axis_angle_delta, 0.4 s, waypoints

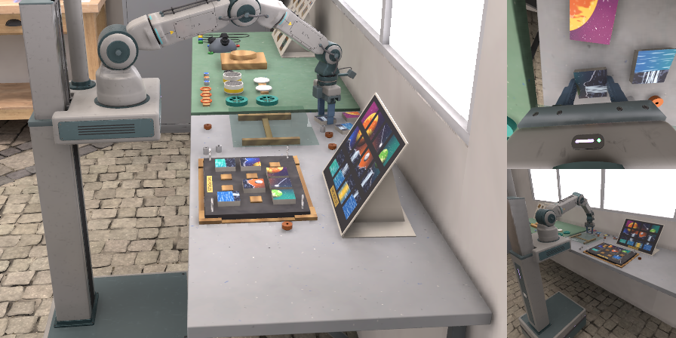R 717 139 14, 1 0 -100, 27 -96 0, 55. Base. Camera 228 -2016 822, 10 90 -41, 99 -11 0

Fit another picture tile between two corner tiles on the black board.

position: -0.4 -0.5 4.9; rotation: -0.02 0.00 -1.00 1.0; gripper: 4.7
base: 0.0 0.0 0.0
